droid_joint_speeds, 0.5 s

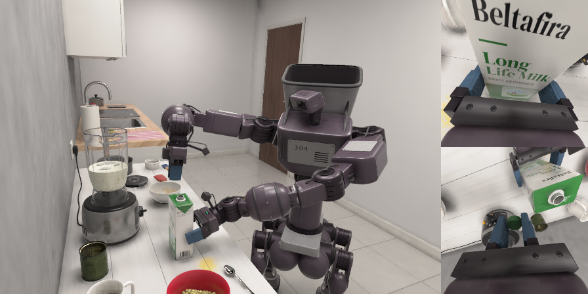R joints 93 90 -59 98 -87 85 -97, 701 -409 1040, 18 -1 -98, 76 64 13, 26. L joints 104 2 -88 52 -5 -28 -82, 760 -334 879, 69 -68 -27, -70 -71 0, 94. Torso joints 139. Camera 1530 79 1398, -90 -35 -26, -37 93 4

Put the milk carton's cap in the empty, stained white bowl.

[-0.27, 0.49, 0.01, 0.41, -0.10, -0.38, 1.37, 1.00, 0.17, 0.48, -0.08, 0.92, 0.51, -0.51, -0.18, 0.00, 0.000]
